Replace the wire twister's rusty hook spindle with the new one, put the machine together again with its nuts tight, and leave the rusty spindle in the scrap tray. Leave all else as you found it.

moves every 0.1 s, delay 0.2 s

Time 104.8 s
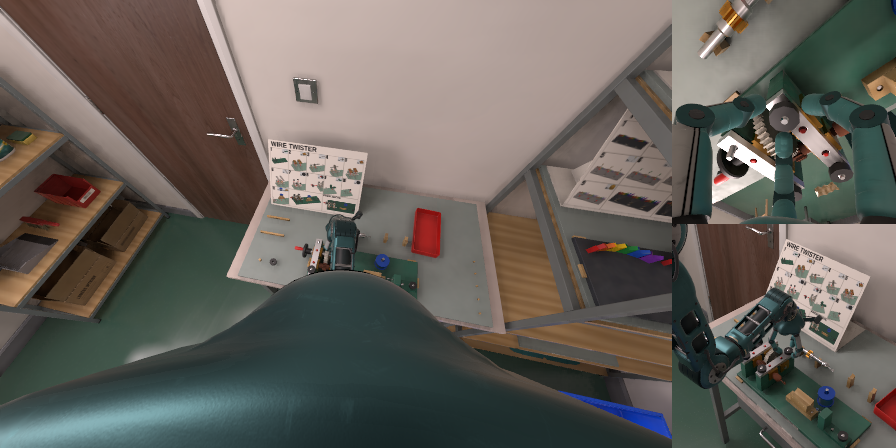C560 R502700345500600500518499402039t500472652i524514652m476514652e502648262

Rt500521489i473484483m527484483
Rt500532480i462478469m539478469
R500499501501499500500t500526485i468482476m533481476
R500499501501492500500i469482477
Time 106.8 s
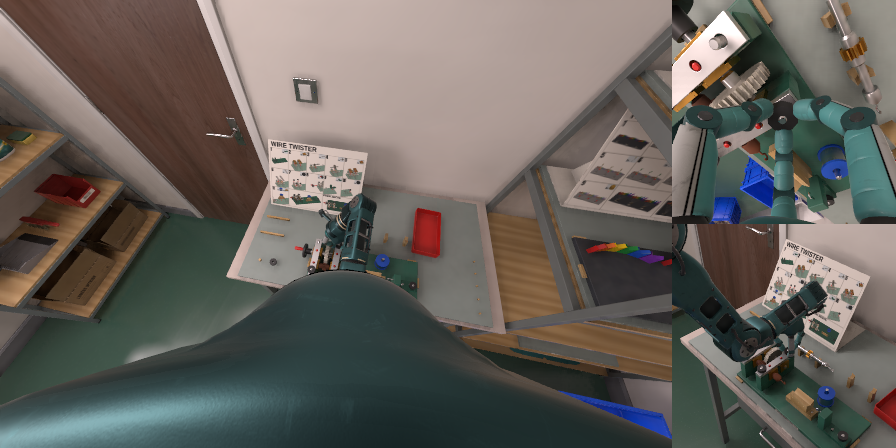C560 R501700345500600500597500525024t500479651i517510651m482510651e507642284

Rt500498499i502501499m498501499
Rt500498499
Rt500499500
Rt500498501i503502501m497501501
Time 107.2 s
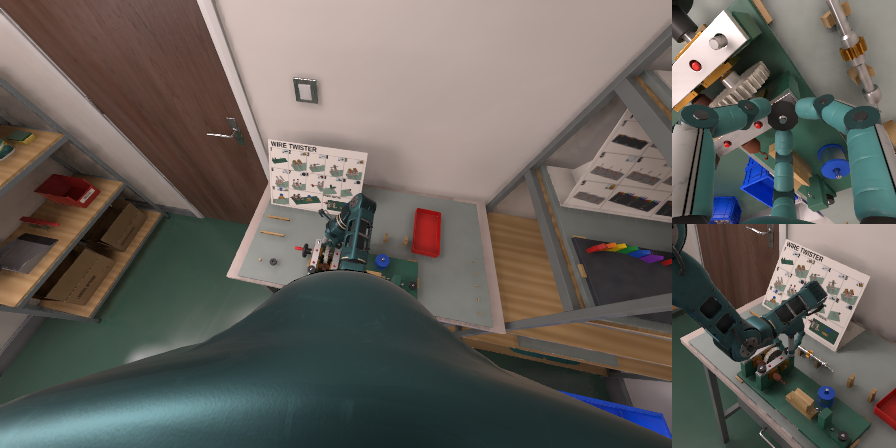C560 R501700345500600500597500525028t500477650i519511650m480511651e507642285

R500500499500503500500t500497502i504502502m497502502
R500501500500522500500
R500501500500542500500t500498501i503501501m498501501
R500500500501552500500
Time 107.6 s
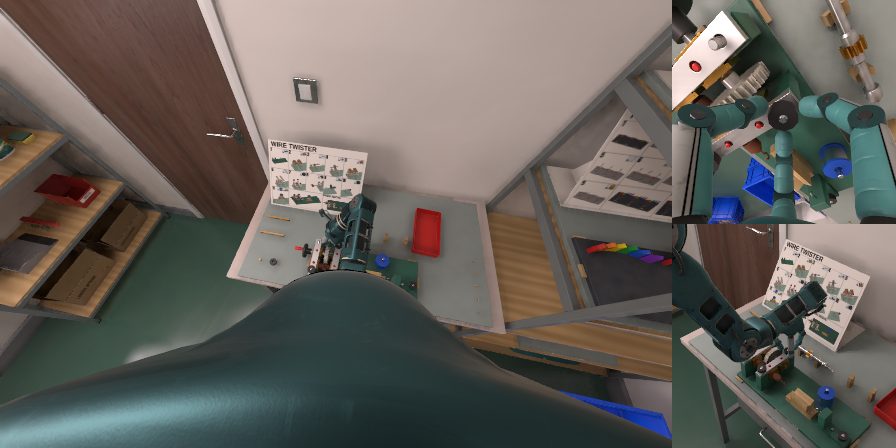C560 R502700345500600500598500519035t500474652i522513651m477513652e507642284

R500499498501552500500t500499500m499501500
R497498490501539500500
R495499486501524500500
R494500496500512500500
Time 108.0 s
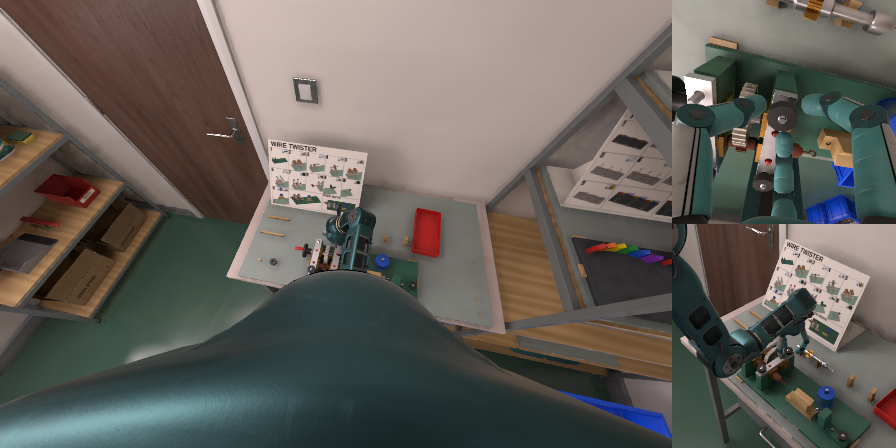C560 R501700345500600499586500449039t500472652i524514652m476514652e506646273

R494500510
R494500518
R495500518
R503499510i498499500
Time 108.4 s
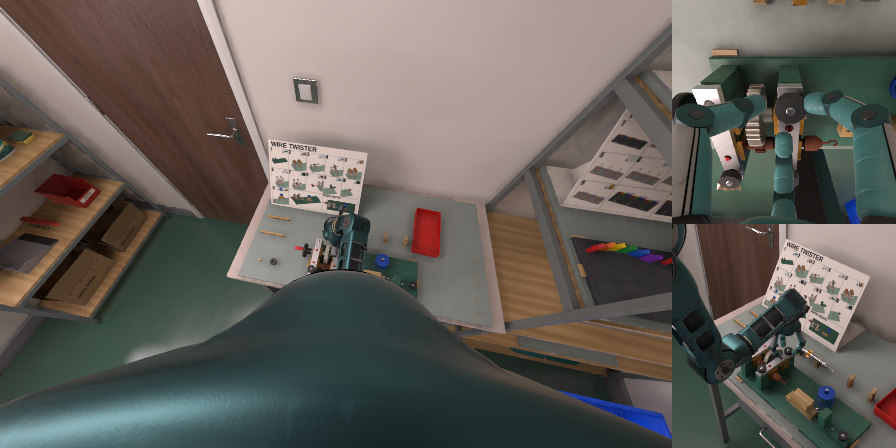C560 R499700345500600499577500436041t500472652i526515653m476514652e504648268

R513499501
R519500496
R518500495
R508500492m503498499
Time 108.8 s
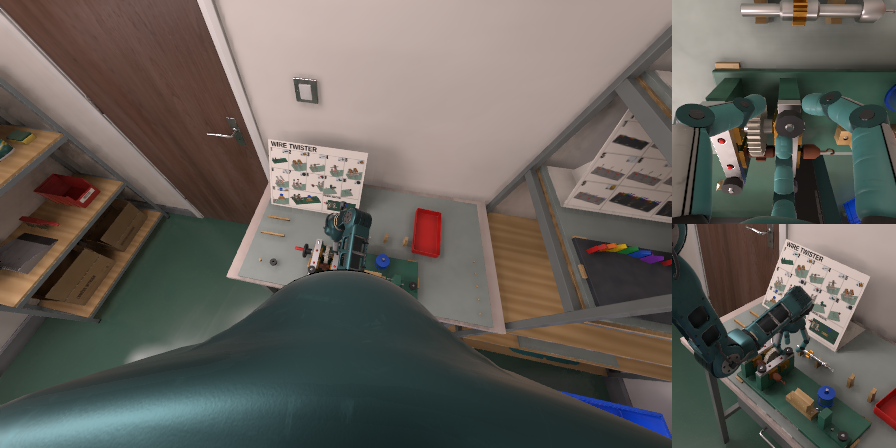C560 R502700348500600499577500436041t500472652i524514652m473515653e505646272

R496500488
R489500485
R488501485t500501500
R490501496
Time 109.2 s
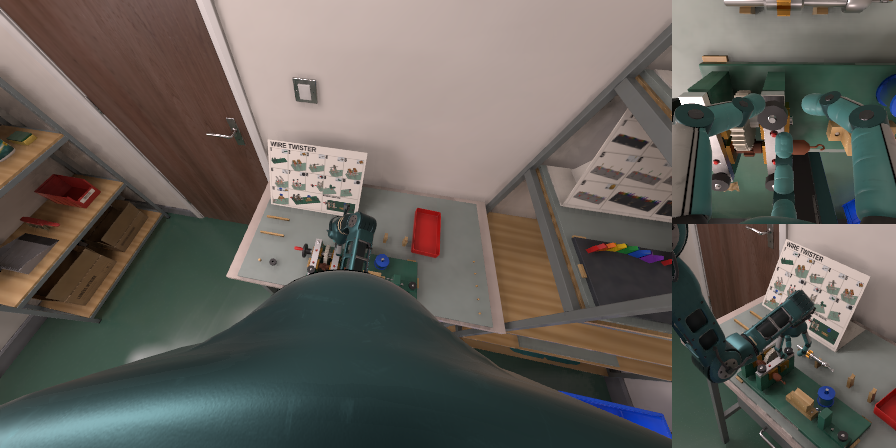C560 R503699344500600500577500436040t500471652i524514653m476514652e505647268

R493500510
R495499519
R495500519500500500500
R503500511
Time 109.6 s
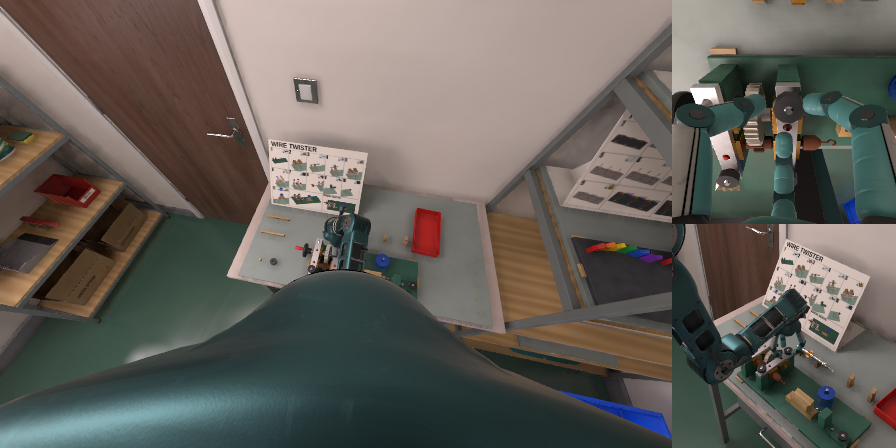C560 R500700345500600499577500436040t500472652i525515653m476514652e504648268

R513499501
R519498495
R519499494
R508500492
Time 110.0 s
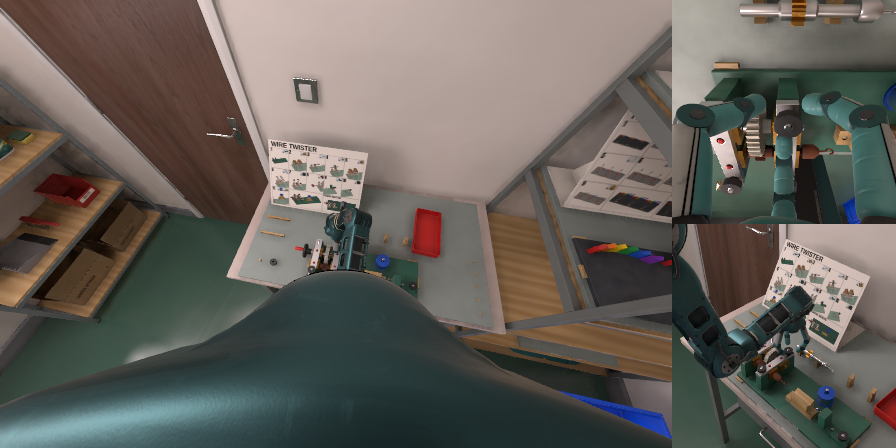C560 R502700347500600499577499436041t500472652i524514653m473515653e506647272

R494501488
R487500486
R486501484
R492500488
